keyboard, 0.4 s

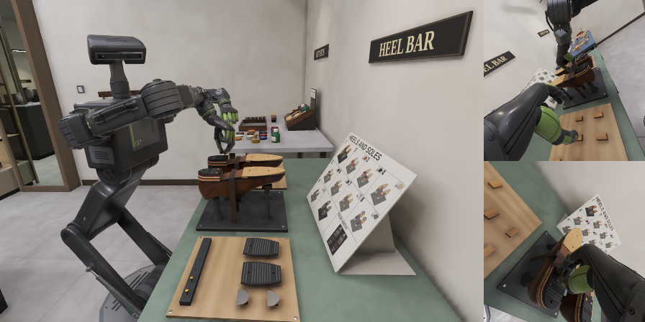R -81 277 947, -9 96 -26, 99 7 -9, 0, tips 15 39 124, 24 53 125, 6 52 125, -10 40 64, -22 39 57. L -78 253 1207, 9 94 -33, -24 34 91, 67, tips 15 -6 124, 24 -88 126, 7 -87 126, -10 -41 66, -22 -39 59. Base. Camera 1285, -1 32 95, 100 4 0

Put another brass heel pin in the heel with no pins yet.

R> f1 L> x1
